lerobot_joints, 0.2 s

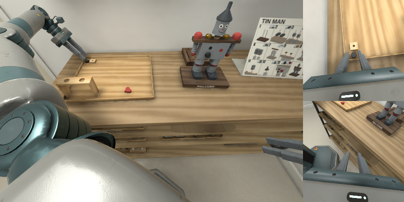R joints 69 73 -68 133 -75 53 -26, 455 -191 864, 13 70 -70, 98 -18 0, 33. L joints 104 85 -107 38 -57 93 -97, 433 833 841, 32 -38 -87, -77 -64 0, 37. Torso joints 545. Base. Head 36 51. Camera 114 47 1264, 51 37 -78, 59 -81 0
{"right_j1.pos": 69.3, "right_j2.pos": 73.4, "right_j3.pos": -68.2, "right_j4.pos": 133.2, "right_j5.pos": -74.6, "right_j6.pos": 53.5, "right_j7.pos": -26.1, "right_grip.pos": 25, "left_j1.pos": 104.4, "left_j2.pos": 84.5, "left_j3.pos": -106.9, "left_j4.pos": 37.9, "left_j5.pos": -57.4, "left_j6.pos": 93.0, "left_j7.pos": -96.5, "left_grip.pos": 29, "t1.pos": 544.8, "forward.pos": 0.0, "left.pos": 0.0, "turn_left.pos": 0.0, "pan.pos": 36.3, "tilt.pos": 50.9}

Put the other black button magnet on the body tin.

{"right_j1.pos": 69.3, "right_j2.pos": 73.4, "right_j3.pos": -68.2, "right_j4.pos": 133.2, "right_j5.pos": -74.6, "right_j6.pos": 53.5, "right_j7.pos": -26.1, "right_grip.pos": 25, "left_j1.pos": 104.7, "left_j2.pos": 84.9, "left_j3.pos": -106.8, "left_j4.pos": 39.1, "left_j5.pos": -57.8, "left_j6.pos": 92.7, "left_j7.pos": -95.7, "left_grip.pos": 29, "t1.pos": 544.8, "forward.pos": 0.2, "left.pos": 0.0, "turn_left.pos": 0.0, "pan.pos": 36.3, "tilt.pos": 50.9}
